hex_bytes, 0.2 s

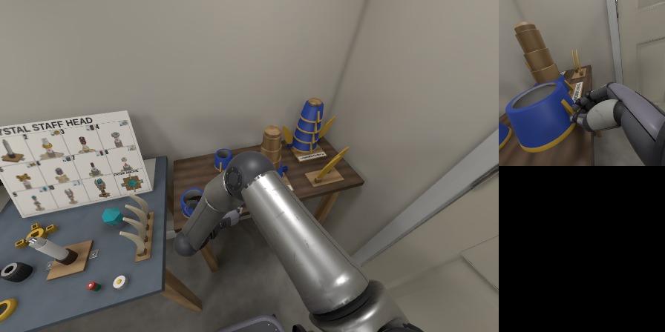R -57 550 357, 5 42 91, 100 -4 -4, 1, tips 13 33 105, 20 47 105, 5 46 105, -9 36 47. Base. Head -15 46. Camera 628, 0 72 69, 100 0 0

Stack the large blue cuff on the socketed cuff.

7F98017FD800800800FFF7F77ED816800800800800800800800800800800800800800800
